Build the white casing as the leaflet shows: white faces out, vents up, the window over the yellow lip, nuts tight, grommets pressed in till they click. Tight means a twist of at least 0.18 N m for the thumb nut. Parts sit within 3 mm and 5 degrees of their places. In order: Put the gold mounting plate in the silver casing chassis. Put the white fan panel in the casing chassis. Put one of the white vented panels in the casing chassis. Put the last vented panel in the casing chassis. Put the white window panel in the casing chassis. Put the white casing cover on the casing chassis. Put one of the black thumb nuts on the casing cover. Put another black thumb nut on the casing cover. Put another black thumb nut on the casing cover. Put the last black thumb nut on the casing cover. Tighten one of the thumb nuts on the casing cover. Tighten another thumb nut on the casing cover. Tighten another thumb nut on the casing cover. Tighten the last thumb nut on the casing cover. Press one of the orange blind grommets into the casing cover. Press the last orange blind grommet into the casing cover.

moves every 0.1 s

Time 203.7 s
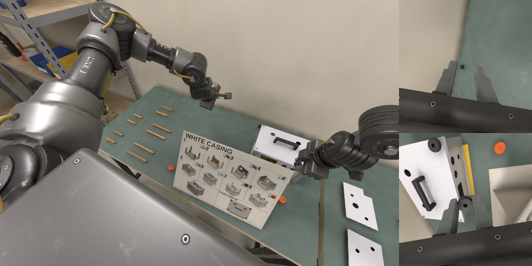C551 R588627316503596529466528410024e630536262 L519622396532575558463567435031e443536359

R466504554482474500500e443499555
R461513550484479500500e433507556
R458519547487483498500
R463522538491488497500
R470525529494491497500
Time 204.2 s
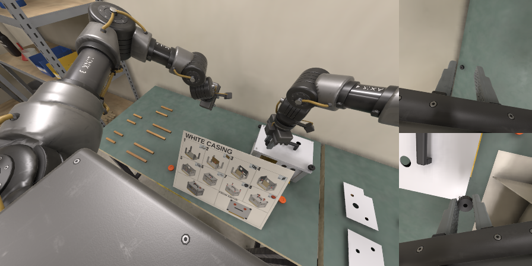C551 R569633340499600503501503400024e597540287 L519622396532575558463567435031e443536359

R484527515497495498500
R496527506
R503519500
hold
hold
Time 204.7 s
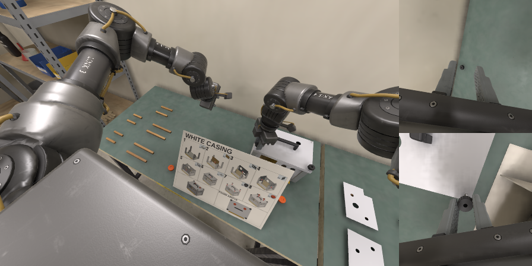C551 R565643344500600500505500400024e586548292 L519622396532575558463567435031e443536359

hold
hold
R500504500
R500507500500500501500
R500508500
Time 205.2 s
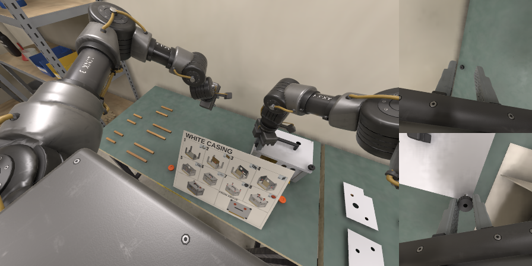C551 R565645345500600500505500400024e586549292 L519622396532575558463567435031e443536359

R500506500
R499505500
R499504499
hold
hold
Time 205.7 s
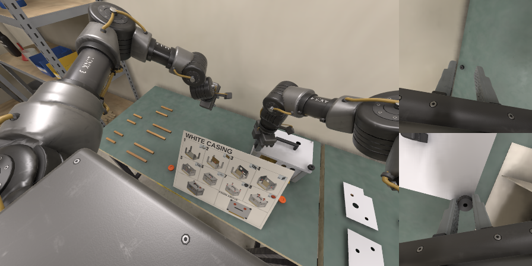C551 R565647345500600500505500400023e586551293 L519622396532575558463567435031e443536359

R500500500500500500500
hold
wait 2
R500501500500522500500
R499501500500544500500
R499502500500557500500
